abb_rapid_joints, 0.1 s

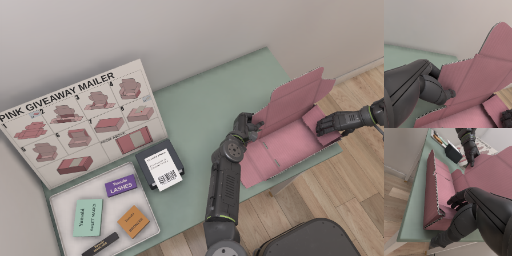R joints 92 42 -135 108 23 -6 57, 452 -96 821, 6 13 -99, 44 89 14, 71, tips 12 -3 105, 17 81 105, 4 81 105, -10 81 103, -23 81 89. L joints 53 50 -76 84 132 -22 6, 572 123 892, -11 -89 -45, -99 7 10, 0, tips 12 -33 103, 17 -43 105, 3 -42 104, -9 -40 101, -23 -41 92. Torso joints 732. Base. Camera 296 489 1738, 38 -17 -91, -43 -90 0
T_ROB_R: MoveAbsJ [92.3,42.5,-134.9,108.2,23.3,-5.9,57.4], vmax, fine, tool0;
T_ROB_R: g_MoveTo 71.4;
T_ROB_R: Set_thumb [12.5,-2.9,104.5];
T_ROB_R: Set_index [17.2,81.1,105.1];
T_ROB_R: Set_middle [3.7,81.0,105.3];
T_ROB_R: Set_ring [-10.2,81.0,102.5];
T_ROB_R: Set_little [-23.1,81.4,89.2];
T_ROB_L: MoveAbsJ [53.2,49.7,-75.8,84.0,132.3,-21.6,6.1], vmax, fine, tool0;
T_ROB_L: g_MoveTo 0.0;
T_ROB_L: Set_thumb [12.3,-32.8,103.4];
T_ROB_L: Set_index [17.0,-42.6,104.7];
T_ROB_L: Set_middle [2.8,-41.9,103.7];
T_ROB_L: Set_ring [-9.5,-40.2,100.7];
T_ROB_L: Set_little [-23.0,-41.1,92.0];
Set_torso [731.9];
Set_base [0.0,0.0,0.0];

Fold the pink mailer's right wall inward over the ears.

T_ROB_R: MoveAbsJ [93.6,40.2,-139.1,101.5,21.4,8.1,54.6], vmax, fine, tool0;
T_ROB_R: Set_thumb [12.9,-2.3,104.1];
T_ROB_R: Set_middle [4.1,80.3,105.3];
T_ROB_R: Set_ring [-11.2,80.7,102.5];
T_ROB_R: Set_little [-23.4,82.8,89.0];
T_ROB_L: MoveAbsJ [53.4,49.6,-76.2,83.7,132.0,-21.5,6.4], vmax, fine, tool0;
T_ROB_L: Set_thumb [13.5,-67.0,82.4];
T_ROB_L: Set_index [16.1,-23.8,94.5];
T_ROB_L: Set_middle [3.9,-36.8,101.0];
T_ROB_L: Set_ring [-8.7,-33.3,96.6];
T_ROB_L: Set_little [-22.9,-41.1,92.0];
Set_base [0.0,0.1,0.0];
